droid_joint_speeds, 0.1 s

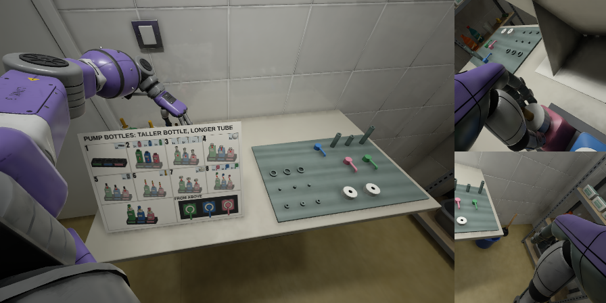R joints 95 84 -39 109 -96 89 -157, 439 -400 408, 0 0 -100, 100 0 0, 96, tips 15 -12 123, 21 106 124, 4 106 125, -13 107 122. L joints 105 70 -106 47 142 -80 -106, 444 514 134, 0 0 -100, -32 95 0, 39, tips 15 -18 124, 24 -72 125, 6 -71 125, -11 -43 56. Torso joints 467. Base. Head 37 46. Camera 135 48 557, 56 42 -72, 60 -80 0

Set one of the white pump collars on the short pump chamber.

[0.00, -0.01, -0.01, -0.02, -0.01, 0.00, -0.01, 0.00, 0.000, 0.000, 0.000, 0.000, 0.000, 0.000, 0.000, 0.000, 0.000, 0.000, 0.000, 0.000, 0.13, 0.76, 0.03, 1.36, -0.48, 1.52, 1.93, 0.54, -0.001, 0.021, 0.001, 0.000, -0.019, 0.001, 0.000, -0.020, 0.001, 0.000, 0.000, 0.000, 0.000, 0.000, 0.000, 0.00, 0.00, 0.00]
